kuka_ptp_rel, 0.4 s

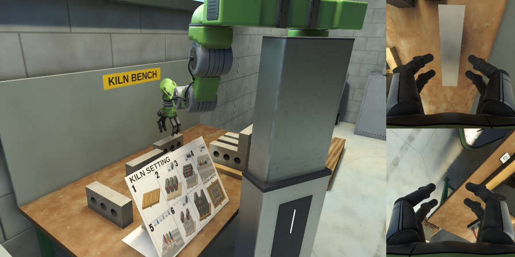R joints 48 -28 39 101 59 -146 -61, 273 -411 124, 0 0 -100, 31 95 0, 57, tips 19 -36 146, 18 37 146, -18 36 147, -18 -37 146. L joints -5 28 38 28 142 114 -2, 633 149 146, 0 0 -100, 86 52 0, 66, tips 18 41 146, 18 -41 147, -18 -41 146, -18 41 146. Torso joints 756. Base. Camera -663 587 681, 85 -39 -35, -40 -91 3

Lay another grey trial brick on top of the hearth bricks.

R: PTP_REL {A1 0.06, A2 0.05, A3 -0.20, A4 0.06, A5 -0.15, A6 0.21, A7 -0.22}
L: PTP_REL {A1 0.14, A2 2.23, A3 -7.45, A4 -0.33, A5 3.94, A6 -7.88, A7 3.80}
L: GRIP(65.9)
